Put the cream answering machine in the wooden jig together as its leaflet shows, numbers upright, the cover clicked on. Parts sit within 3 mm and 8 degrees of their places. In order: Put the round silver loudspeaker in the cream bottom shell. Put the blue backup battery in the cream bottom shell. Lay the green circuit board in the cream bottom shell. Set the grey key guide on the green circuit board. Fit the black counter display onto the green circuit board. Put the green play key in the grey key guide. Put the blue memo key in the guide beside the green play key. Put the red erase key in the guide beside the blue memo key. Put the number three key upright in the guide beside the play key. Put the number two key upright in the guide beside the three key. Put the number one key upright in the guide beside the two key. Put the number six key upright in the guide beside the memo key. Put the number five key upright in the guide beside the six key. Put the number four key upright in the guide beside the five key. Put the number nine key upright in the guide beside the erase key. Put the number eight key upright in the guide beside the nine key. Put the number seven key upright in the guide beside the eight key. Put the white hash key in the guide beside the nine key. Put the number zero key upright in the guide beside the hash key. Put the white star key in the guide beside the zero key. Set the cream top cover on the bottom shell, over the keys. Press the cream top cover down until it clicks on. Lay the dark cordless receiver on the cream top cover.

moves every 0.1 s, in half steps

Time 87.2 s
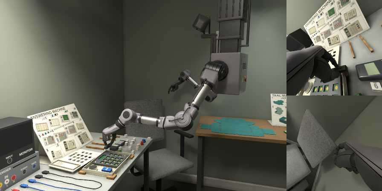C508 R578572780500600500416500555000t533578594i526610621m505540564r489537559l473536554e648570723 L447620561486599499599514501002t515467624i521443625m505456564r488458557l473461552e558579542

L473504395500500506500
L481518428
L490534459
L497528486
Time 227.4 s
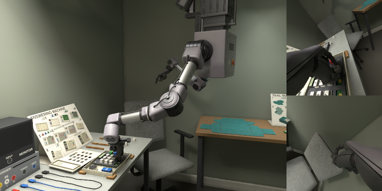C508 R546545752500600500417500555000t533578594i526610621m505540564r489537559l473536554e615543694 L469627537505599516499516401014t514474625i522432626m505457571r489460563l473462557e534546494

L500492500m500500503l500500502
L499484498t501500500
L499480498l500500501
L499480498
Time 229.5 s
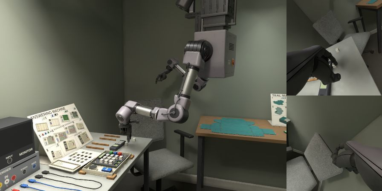C508 R546545752500600500417500555000t533578594i526610621m505540564r489537559l473536554e615543694 L478619590502600507501507400015t515475625i522433626m505457574r489460566l473462559e547566528

L518500604494500502500
L518500604494500502500
L517502602494500502500
L516504600494500502500
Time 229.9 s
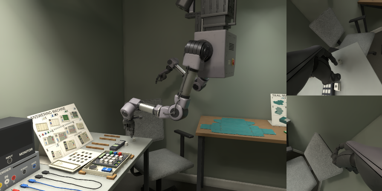C508 R546545752500600500417500555000t533578594i526610621m505540564r489537559l473536554e615543694 L482620612501600503501503400015t515475625i522433626m505457574r489460566l473462559e551567552

L513516574494500502500
L510530545
L505524520
L500508506
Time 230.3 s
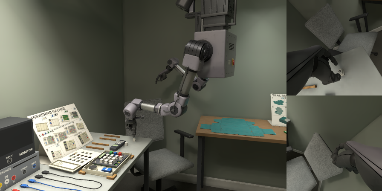C508 R546545752500600500417500555000t533578594i526610621m505540564r489537559l473536554e615543694 L484624623500600500501500400015t515475625i522433626m505457574r489460566l473462559e552565563

hold
hold
hold
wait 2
L500514500
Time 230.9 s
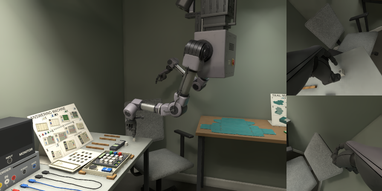C508 R546545752500600500417500555000t533578594i526610621m505540564r489537559l473536554e615543694 L484624623500600500501500400015t515475625i522433626m505457574r489460566l473462559e552565563

L500528500
L500532500
L500526500
L500516500
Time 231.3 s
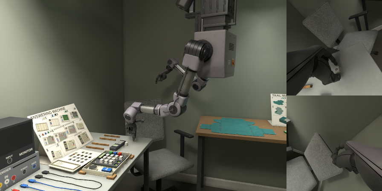C508 R546545752500600500417500555000t533578594i526610621m505540564r489537559l473536554e615543694 L484630623500600500501500400015t515475625i522433626m505457574r489460566l473462559e551565563

hold
hold
Lt500497500i500504500
L500500500500502500500t500494500i499507500
Lt500494500
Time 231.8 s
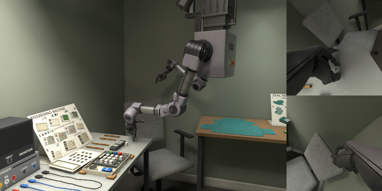C508 R546545752500600500417500555000t533578594i526610621m505540564r489537559l473536554e615543694 L484631623500600500500500400011t515473625i522436626m505457574r489460566l473462559e550565563

Lt500494500i499507500
Lt500497499i500506499
Lt500495499i499507498
L500496500t501493498i500507497m500500497r500500497l500500497
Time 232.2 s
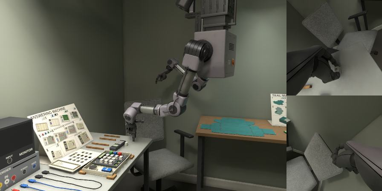C508 R546545752500600500417500555000t533578594i526610621m505540564r489537559l473536554e615543694 L484631623500600500500500400007t515470625i522441626m505457574r489460566l473462559e550564563

L500478500t501491498i499508497
L499456498m500500497r500500497
L498442488m500500497r500500497l500500498
L496440470
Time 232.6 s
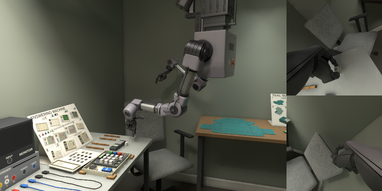C508 R546545752500600500417500555000t533578594i526610621m505540564r489537559l473536554e615543694 L484622622500600500500500400006t514470625i522441626m505456570r489460562l473462556e552565562

L488462436502500499500t502492498m500500497r500499498l500500498
L482484407504500499500
L481498392506502498500
L480500390506502498500m500499499r500499499l500499499
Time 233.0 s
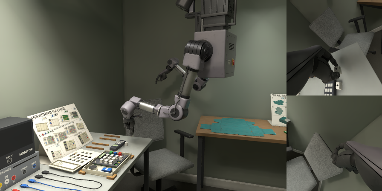C508 R546545752500600500417500555000t533578594i526610621m505540564r489537559l473536554e615543695 L481617605500600503500503400006t514469625i522441626m505456567r489459560l473462554e550567546

L479502393505500496500
L478502391505500496500
L479500393506502498500
L480500390506502498500
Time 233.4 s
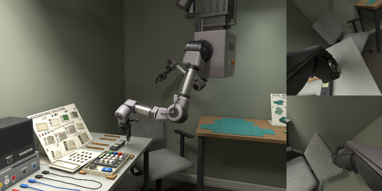C508 R546545752500600500417500555000t533578594i526610621m505540564r489537559l473536554e615543695 L476617583502600506499506400006t514469625i522441626m505456567r488458559l473461554e545564521

L481500392506500498500
L480500390506500498500
L479502393506502498500
L480502395506502498500
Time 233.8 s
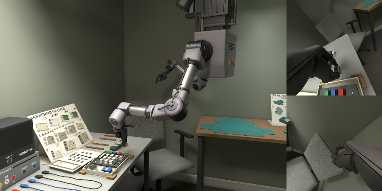C508 R546545752500600500417500555000t533578594i526610621m505540564r489537559l473536554e615543695 L472617559503599510498510401006t514469625i522441626m505456567r488458559l473461554e539553500

L480500395506500498500
L481500392504500499500
L480506397504502499500
L482516409504502499500
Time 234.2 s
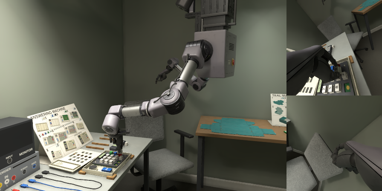C508 R546545752500600500417500555000t533578594i526610621m505540564r489537559l473536554e615543695 L468618537504599514497514401006t514469625i522441626m505456567r488458559l473461554e534542489

L489532446
L497542480501500497500
L503530501
L501510502
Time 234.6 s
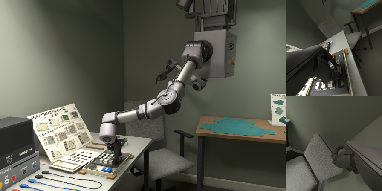C508 R546544752500600500417500555000t533578594i526610621m505540564r489537559l473536554e615543694 L467625530505599516497516401006t514469625i522441626m505456567r488458559l473461554e531543493

L499500498498500501500
hold
hold
hold
hold
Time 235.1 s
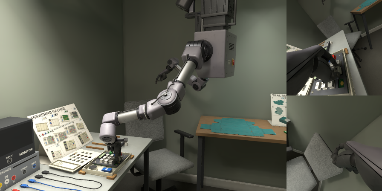C508 R546545752500600500417500555000t533578594i526610621m505540564r489537559l473536554e615543694 L467625530505599515497515401006t514469625i522441626m505456567r488458559l473461554e531543493

Lt503492498
hold
hold
L500502500501498502500
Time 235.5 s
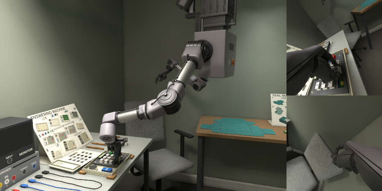C508 R546545752500600500417500555000t533578594i526610621m505540564r489537559l473536554e615543694 L467625530505599515498515401006t515469625i522441626m505456567r488458559l473461554e531543493

L503504501
L503506501503500501500
L500506500
L499504498
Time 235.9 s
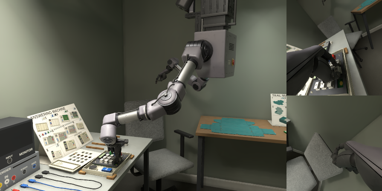C508 R546545752500600500417500555000t533578594i526610621m505540564r489537559l473536554e615543694 L467626530504599516498516401006t516469625i522441626m505456567r488458559l473461554e532544493

L499504496
L499504498
L500504500t501494499i500506499
Lt500499500i500501500
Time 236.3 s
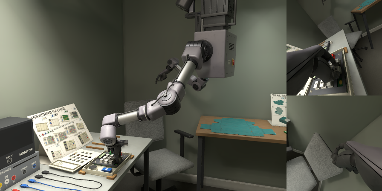C508 R546545752500600500417500555000t533578594i526610621m505540564r489537559l473536554e615543694 L467627530504599516498516401006t516469625i522440626m505456567r488458559l473461554e531544494

Lt500501500i500499500
Lt500501500i500499499
Lt500501500
Lt500501500i500499500
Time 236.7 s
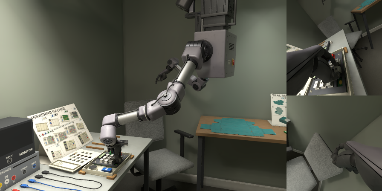C508 R546545752500600500417500555000t533578594i526610621m505540564r489537559l473536554e615543694 L467627530504599516498516401009t515471625i522439626m505456567r488458559l473461554e531544494

Lt500504500i500497500
Lt500506500i500493500m500501503r500501502l500501502
Lt500504500i500495500m500501505r500501504l500501504
Lt500500499i500497500m500500505r500501505l500501504
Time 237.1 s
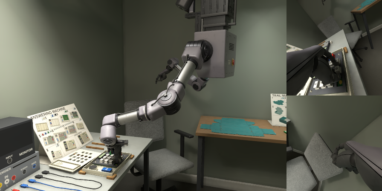C508 R546545752500600500417500555000t533578594i526610621m505540564r489537559l473536554e615543694 L467627530504599516498516401016t515476625i522433626m505457570r489459562l473462556e531544494

Lm500500504r500501504l500500503
L499494498t500498500m500500503l500500502
L499486498r500500502
L499480498
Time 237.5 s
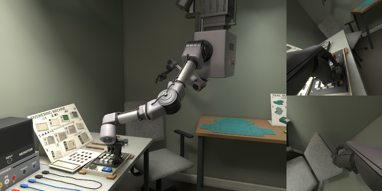C508 R546545752500600500417500555000t533578594i526610621m505540564r489537559l473536554e615543694 L467625529504599516498516401014t515474625i522433626m505457574r489460566l473462559e532543493

L499480498i500501500l500500501
L500488500
L500496500
hold
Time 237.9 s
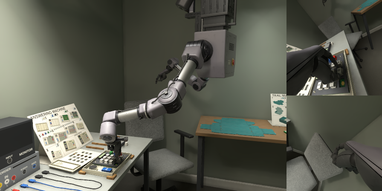C508 R546545752500600500417500555000t533578594i526610621m505540564r489537559l473536554e615543694 L467623529504599516498516401013t515473625i522434626m505456574r489460566l473462560e532542491

hold
hold
L501486527498500501500t500501500i500498500
L505476556496502501500
L507482585494504502500
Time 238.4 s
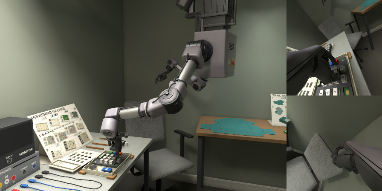C508 R546545752500600500417500555000t533578594i526610621m505540564r489537559l473536554e615543694 L467619537503599514497514401015t515474625i522432626m505457574r489460566l473462560e533542490

L508494605494506502500
L509500620494506502500
L508500618492506503500
L507500616492506503500
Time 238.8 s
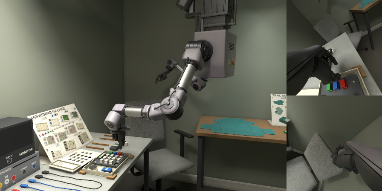C508 R546545752500600500417500555000t533578594i526610621m505540564r489537559l473536554e615543694 L469619561502600509492509401015t515474625i522432626m505456574r489460566l473462560e536553504

L507500616492504503500
L509500620492504503500
L511500619492506503500
L510500617492506503500
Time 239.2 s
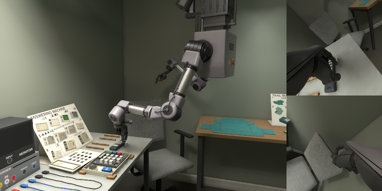C508 R546545752500600500417500555000t533578594i526610621m505540564r489537559l473536554e615543694 L471619586501600504488504401015t515474625i522432626m505456574r489460566l473462560e538562527

L508502614492506503500
L505518587494504502500
L503530556496504501500
L504524524
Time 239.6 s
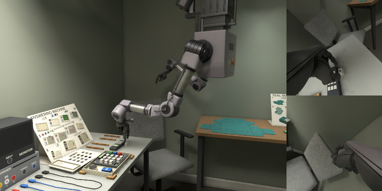C508 R546545752500600500417500555000t533578594i526610621m505540564r489537559l473536554e615543694 L472624602500600500485500401015t515474625i522432626m505456574r489460566l473462560e538563547

hold
L500500500
hold
hold
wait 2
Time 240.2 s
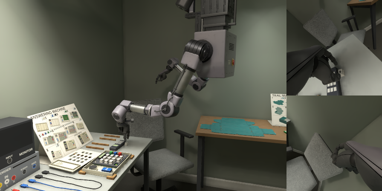C508 R546545752500600500417500555000t533578594i526610621m505540564r489537559l473536554e615543694 L472624603500600500485500401015t515474625i522432626m505456574r489460566l473462560e538563548

L497516499
L497530499
L500532500
L500526500
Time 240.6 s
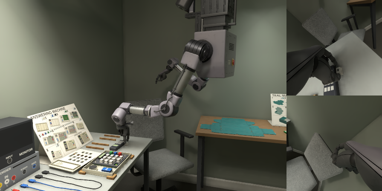C508 R546545752500600500417500555000t533578594i526610621m505540564r489537559l473536554e615543694 L472629603500600500485500401015t515474625i522432626m505456574r489460566l473462560e537563549

L500516500
hold
hold
Lt500497500i500503500
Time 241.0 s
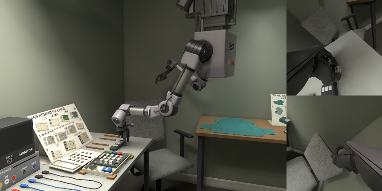C508 R546545752500600500417500555000t533578594i526610621m505540564r489537559l473536554e615543694 L472631603500600500485500401015t515474625i522432626m505456574r489460566l473462560e537562550

Lt500494500i500506500
Li500506500
Lt500495500i500507500
Lt500495500i500507500
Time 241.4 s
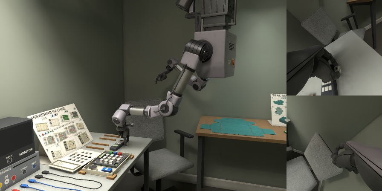C508 R546545752500600500417500555000t533578594i526610621m505540564r489537559l473536554e615543694 L472631603500600500485500401007t515469625i522438626m505456574r489460566l473462560e537562550

Lt500497499i500504499
Lt501493498i500506497m500500498r500500498l500500498
Lm500500497r500500497
L500496500t501491498i499508498m500500497l500500497
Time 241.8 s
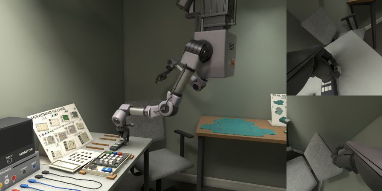C508 R546545752500600500417500555000t533578594i526610621m505540564r489537559l473536554e615543694 L472631603500600500485500401005t515468625i522439625m505456572r489460564l473462558e537562550

L500478500m500500497r500500497
L499456498
L498444488i499509497m500500497r500500497l500500498
L496442472502498499500
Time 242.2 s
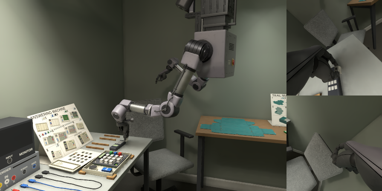C508 R546544752500600500417500555000t533578594i526610621m505540564r489537559l473536554e615543694 L471621601499600500485500401005t514468625i522439626m505456569r489460561l473462556e538563547

L493462439504496499500
L492484412505496496500t502492498m500500498r500499498l500499498
L490496395505496496500
L489500391506496498500
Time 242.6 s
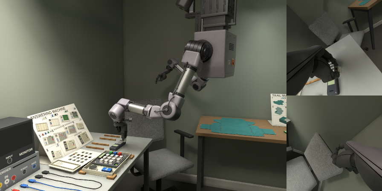C508 R546545752500600500417500555000t533578594i526610621m505540564r489537559l473536554e615543695 L470617582501600503488503401005t514468625i522439626m505456566r488459559l473461554e537562529

L490500393506496498500
L490500393505496496500
L489500396507496495500
L489502396508496497500
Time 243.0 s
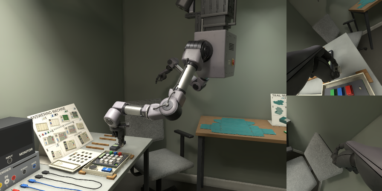C508 R546544752500600500417500555000t533578594i526610621m505540564r489537559l473536554e615543695 L468617560503600508491508401005t514468625i522439626m505456566r488459559l473461553e535555508

L489502391506494498500
L489500391506494498500
L490500393506496498500
L490502393506496498500
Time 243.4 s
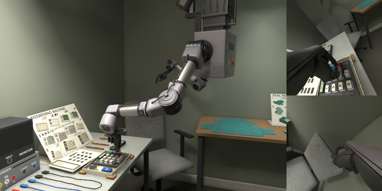C508 R546545752500600500417500555000t533578594i526610621m505540564r489537559l473536554e615543695 L465617537504599512495512401005t514468625i522440626m505456566r488459559l473461553e532544493

L492508399506496498500
L493516413504496499500
L494530447
L498540482499500498500
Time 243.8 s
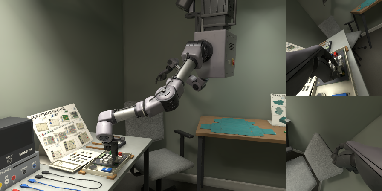C508 R546545752500600500417500555000t533578594i526610621m505540564r489537559l473536554e615543694 L464622522504599515498515401005t514468625i522440626m505456566r488459559l473461553e529539490

L501530502
hold
hold
L500500500
hold
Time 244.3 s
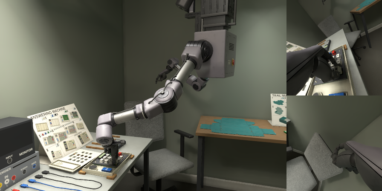C508 R546545752500600500417500555000t533578594i526610621m505540564r489537559l473536554e615543694 L464625522505599514497515401005t514468625i522440626m505456566r488459559l473461553e528542494

hold
Lt503492498
hold
hold
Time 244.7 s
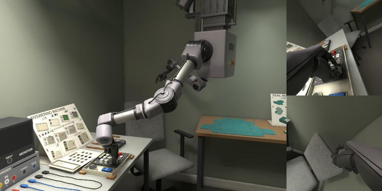C508 R546545752500600500417500555000t533578594i526610621m505540564r489537559l473536554e615543694 L464625522505599514497514401005t515468625i522440626m505456566r488459559l473461553e528542494

L502502499503498501500
L503504497504494501500
L503506497
L499506498
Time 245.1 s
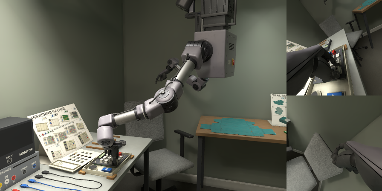C508 R546545752500600500417500555000t533578594i526610621m505540564r489537559l473536554e615543694 L464625522504599516500516401005t515468625i522440626m505456566r488459559l473461553e528541493

L497506499
L499504498
L499504498
L500504500t501496499i500504499
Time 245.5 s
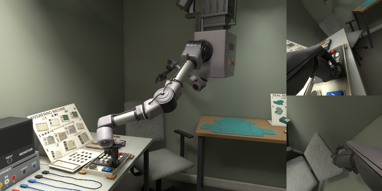C508 R546545752500600500417500555000t533578594i526610621m505540564r489537559l473536554e615543694 L464626522504599516500516401001t516465624i521442625m505456566r488459559l473461553e527542495

L500504500t500499500i500501500
Lt500501500i500499500m500500501r500500501l500500501
Lt500502500
Lt500502500i500499500
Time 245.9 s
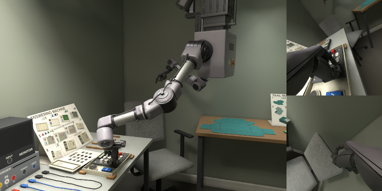C508 R546545752500600500417500555000t533578594i526610621m505540564r489537559l473536554e615543694 L464627522504599516500516401003t516467624i522441625m505456567r488459559l473461554e527542495

Lt500502500i500498500
Lt500504500i500496500
Lt500505500i501494500m500500503r500501503l500501502
Lt499505500m500500505r500501504l500501503
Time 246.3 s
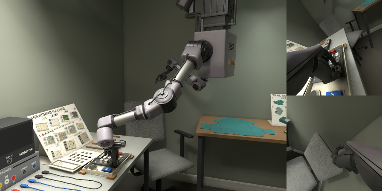C508 R546545752500600500417500555000t533578594i526610621m505540564r489537559l473536554e615543694 L464627522504599516500516401010t516471624i522436625m505457569r489459561l473462555e527542495

Lm500500505r500501505l500501504
Lm500500504
Lr500500502l500500502
L500498500r500500501
L499492498m500500501r500500501l500500501
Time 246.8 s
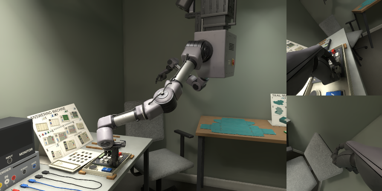C508 R546545752500600500417500555000t533578594i526610621m505540564r489537559l473536554e615543694 L464627522504599516500516401013t515473624i522434626m505457573r489460565l473462559e527542495

L499486498
L499480498
L499480498
L499488498
